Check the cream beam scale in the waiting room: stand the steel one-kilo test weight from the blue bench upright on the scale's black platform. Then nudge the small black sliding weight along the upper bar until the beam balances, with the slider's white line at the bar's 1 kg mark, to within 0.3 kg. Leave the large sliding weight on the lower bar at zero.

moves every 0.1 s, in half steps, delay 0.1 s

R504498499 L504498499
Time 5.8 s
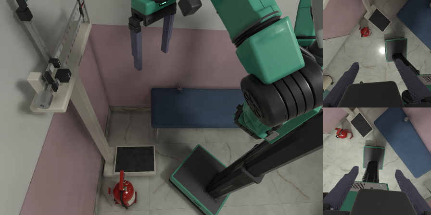C555 R568574406500600500567500574080e631550423 L501574340500600500567500574080e551550299

R504500499 L504500499
R504506499e500508500 L504506499e498506502
R504514499e500516500 L504512499e498514502
R504518499e498522500 L504518501e498520502
R504524499e498526500 L502524502e498526502
R502532502e498534500 L502530500e498532502
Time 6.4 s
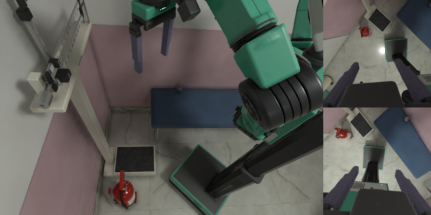C555 R568577406500600500567500574080e631552423 L501577340500600500567500574080e551553299

R502538502e500538500 L504536499e500538500
R504542499e500540502 L504542499e500540498
R504546499e503542506 L504548499e499542496
R504544499e501542504 L504544499e500542498
R504542499e500542502 L504540499e500540500
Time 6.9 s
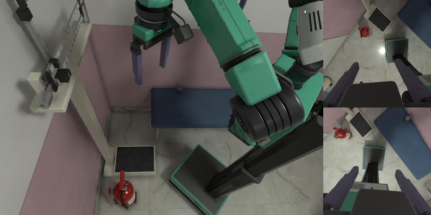C555 R568588406500600500567500574080e632563423 L501589341500600500567500574080e551563298

R504538499e500540500 L504536499e498540502
R504536499e498540500 L504536499e498540502
R504538499e498540500 L504538499e500540502
R504540499e500540500 L504538499e500540502
R504540499e500540500 L504540499e498540500
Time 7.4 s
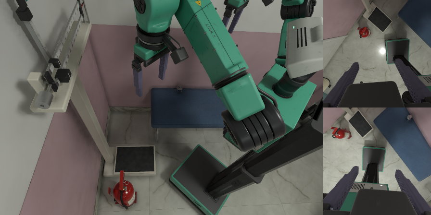C555 R568600406500600500567500574080e632574424 L501600340500600500567500574080e551574298

R502538500e498540500 L504538499e498540502
R502538502e498540500 L504538499e498540502
R504538501e500540500 L502538500e498540502
R504538499e500540500 L502536500e498540502
R504536499e498540500 L504534499e501538504
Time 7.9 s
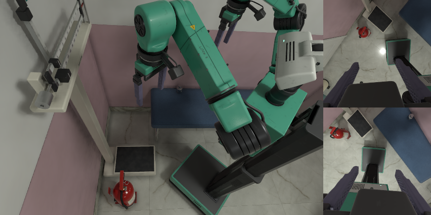C555 R568612406500600500567500574080e632587424 L501612340500600500567500574080e551588298

R504540499e498540500 L504540499e500540500
R504540499e500540500 L504540501e498540500
R502538500e498540500 L504538499e498540502
R502536500e498540500 L504536499e500540502
R504538499e498540500 L502536500e500540502
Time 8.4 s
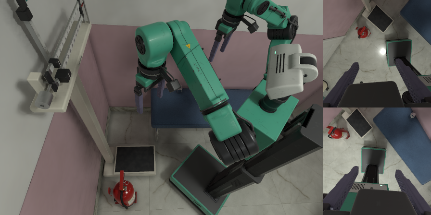C555 R568623406500600500567500574080e632599424 L501623340500600500567500574080e551599298

R504538499e500540500 L502536500e498540502
R504540499e500540500 L504540499e500540500
R502540500e500540500 L504540499e500540500
R502538500e498540500 L504536499e498540502
R504538499e500540500 L502538502e498540502
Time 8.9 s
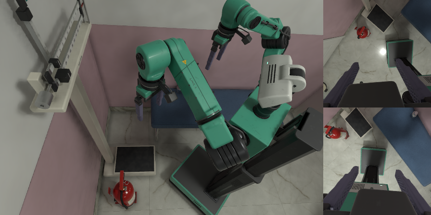C555 R568634406500600500567500574080e632607424 L501633340500600500567500574080e551608298

R504538501e500540500 L502538502e500540502
R502538502e500540500 L504538499e500540500
R502538500e498540500 L504536499e500540502
R504538499e498540500 L504538499e500540502
R504538499e498540500 L502538500e500540502
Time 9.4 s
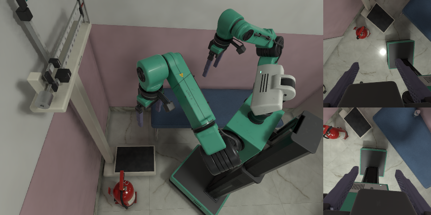C555 R568644406500600500567500574080e632619424 L501644340500600500567500574080e551619298

R504538499e498540500 L502538500e498540502
R502540500e498540500 L504538499e498540500
R502540500e500540500 L504540499e500540500
R504538499e500540500 L502538500e500540502
R504538499e500540500 L502538500e498540502
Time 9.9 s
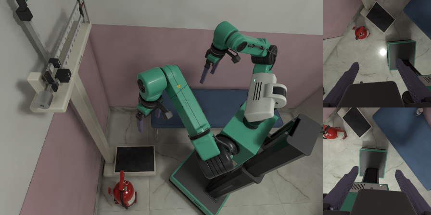C555 R568656406500600500567500574080e632630424 L501656340500600500567500574080e551630298

R502538500e498540500 L504538499e498540502
R502538500e498542500 L504538499e500540500
R502538500e498540500 L502536500e498540502
R504534499e498538498 L502532500e499538504
R504526499e497536494 L504526499e499536508
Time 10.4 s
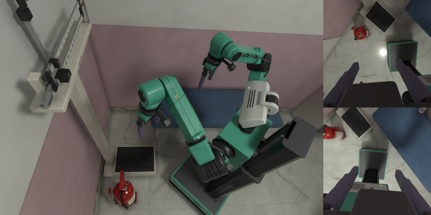C555 R568667406500600500567500574080e632641424 L501667340500600500567500574080e551641298

R504520499e497528494 L504520501e499528508
R502514502e498518498 L502512502e499516504
Re498508502 L502506500e500506500
R502502500
hold
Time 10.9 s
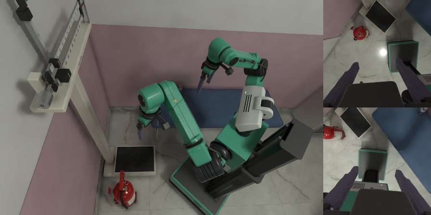C555 R568672406500600500567500574080e631647423 L501672340500600500567500574080e551647299

hold
hold
R504502499
R504506499e500506500 L502504500e498508500
R502512500e500514498 L504512499e498514500
R502518500e498520498 L504520499e500520502
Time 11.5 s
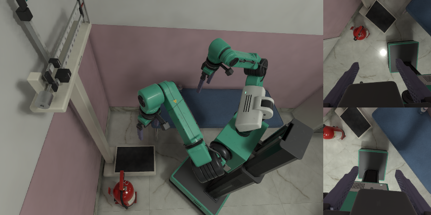C555 R568673406500600500567500574080e631649423 L501673340500600500567500574080e551649299

R502524500e500526500 L502524500e500526502
R502530500e500534500 L502530502e498532502
R504536499e500538500 L502536502e498538502
R504542501e500542502 L502542500e500542498
R502548502e503544506 L504548499e499542496
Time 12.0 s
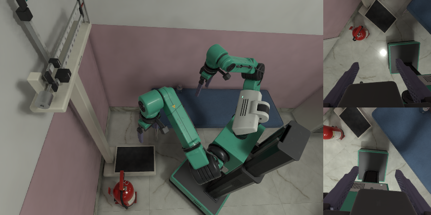C555 R568682406500600500567500574080e631658423 L501682341500600500567500574080e551658299

R502548500e501542506 L504546499e499542496
R502544500e501540504 L502542500e500540498
R502540500e500540502 L502538500e500538500
R502538500e500540500 L502538500e500540500
R504536499e500540500 L502538500e500540500
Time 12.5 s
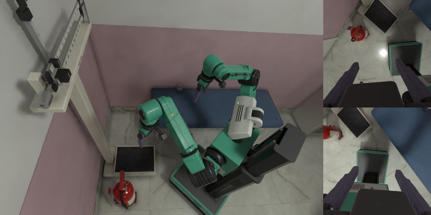C555 R568693406500600500567500574080e632667424 L501693340500600500567500574080e551667298

R504534499e500540498 L502536500e500540502
R502538500e500540498 L504536499e500540502
R502542500e500542500 L504538499e500540500
R502540500e498542500 L502538500e498540500
R502540500e498542502 L502540500e498540500
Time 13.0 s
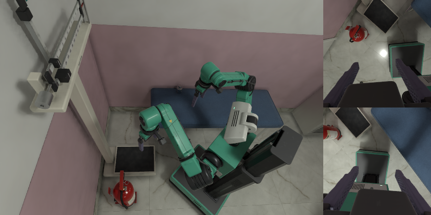C555 R568705406500600500567500574080e632680424 L501705340500600500567500574080e551681298

R502538500e500540500 L502540500e500540500
R502536500e500540500 L502536500e500540502
R502536500e500540500 L502536500e500540502
R502538500e500540500 L502536500e500540502
R502542500e500540502 L502540500e500540500
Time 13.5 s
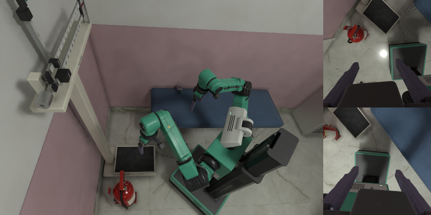C555 R568716406500600500567500574080e632692424 L501716340500600500567500574080e551692298

R504540499e500540502 L504540499e500540498
R502538502e500540500 L502538500e500540500
R502536500e500540500 L502536500e498540502
R502536500e500540500 L502536500e498540502
R502538500e500540500 L502536500e500540502
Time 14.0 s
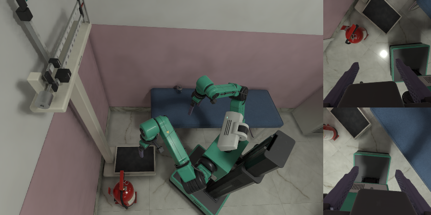C555 R568727406500600500567500574080e632703424 L501727340500600500567500574080e551703298

R502540500e500540500 L502540500e500540500
R502540500e500540500 L502540500e500540500
R502536500e500540500 L502536500e500540502
R502538500e500540500 L502536502e500540502
R502540500e500540502 L502540502e500540500
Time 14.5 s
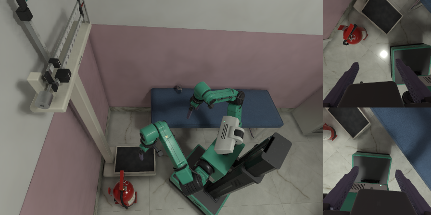C555 R568738406500600500567500574080e632714423 L501738340500600500567500574080e551714298

R502538500e500540500 L502538500e500540500
R502536500e500540500 L502536500e500540502
R502536500e500540500 L502536500e500540502
R502540500e500540502 L502538500e500540500
R502538500e500540500 L502536500e500540500
